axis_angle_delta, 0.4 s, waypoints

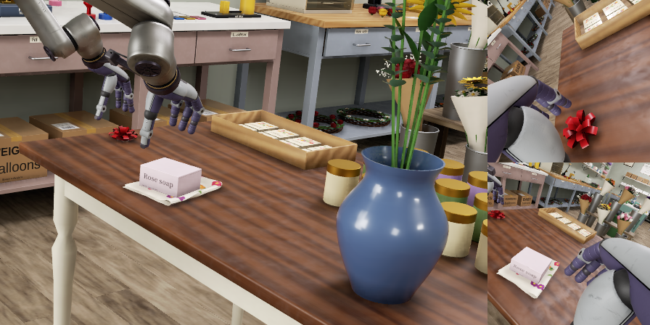R 482 -201 208, -1 31 -95, 81 56 18, 89, tips 16 -2 137, 27 104 138, 6 105 138, -17 105 134. L 560 396 92, 1 0 -100, -81 -59 -1, 106, tips 17 13 136, 28 -115 137, 6 -115 138, -18 -116 134. Camera -39 -1638 626, 42 86 -29, 91 -41 10

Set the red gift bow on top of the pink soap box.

right position: 0.0 0.0 0.0; rotation: 0.53 0.62 0.58 0.3; thumb: -0.1 0.0 0.0; index: 0.0 0.0 0.0; middle: 0.0 0.0 0.0; ring: 0.0 0.0 0.0
left position: -0.2 2.6 -0.2; rotation: 0.74 -0.18 0.65 0.7; thumb: 0.0 0.0 0.0; index: 0.0 0.0 0.0; middle: 0.0 0.0 0.0; ring: 0.0 0.0 0.0
